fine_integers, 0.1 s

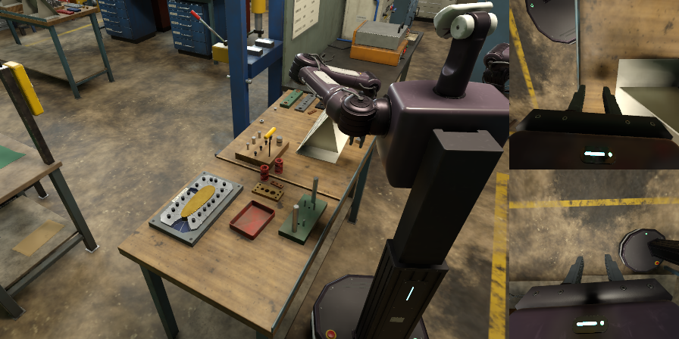R 439 -393 1074, -7 -18 -98, -93 38 0, 40. L 432 112 964, 0 0 -100, 46 89 0, 32. Base. Camera -819 451 1826, 77 7 -63, 7 -100 -2
43889,-39295,107401,16614,-24703,1616,3970,43232,11216,96406,7513,30461,-46,3230,0,0,0

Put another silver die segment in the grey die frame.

43900,-39329,107383,16613,-24701,1603,3970,47399,9499,96132,7521,30450,-33,3230,-4,2,0
